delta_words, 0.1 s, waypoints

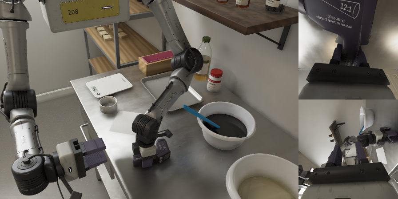R -126 516 463, 89 3 46, -3 100 -2, 38. L -8 773 649, 0 100 0, 31 0 -95, 33. Base. Camera 790, 1 60 80, 100 -1 0

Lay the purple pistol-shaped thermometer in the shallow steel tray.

R right 0 tipnear 1 open 1 L up 49 tipaway 0 close 33
